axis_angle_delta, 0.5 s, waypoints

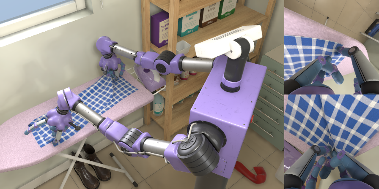R 764 -368 19, -8 -12 -99, 88 -47 -1, 6, tips 0 -14 179, -26 0 113, 0 12 178, -47 0 179. L 806 179 23, 30 28 -91, -69 73 0, 29, tips 0 37 184, -25 0 114, 0 -12 179, -139 0 161. Camera -70 834 1255, 34 -64 -69, -89 -45 -2

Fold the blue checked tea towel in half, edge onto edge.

right position: 0.1 0.0 -0.1; gripper: 0.7; thumb: 0.0 0.0 0.0; index: 0.0 0.0 0.0; middle: 0.0 0.0 0.0; ring: 0.0 0.0 0.0
left position: 0.1 -0.2 -0.6; rotation: -0.91 -0.39 -0.12 1.0; gripper: 0.0; thumb: 0.0 -3.4 -1.1; index: 0.0 0.0 0.0; middle: 0.0 -0.1 0.0; ring: 0.0 0.0 0.0
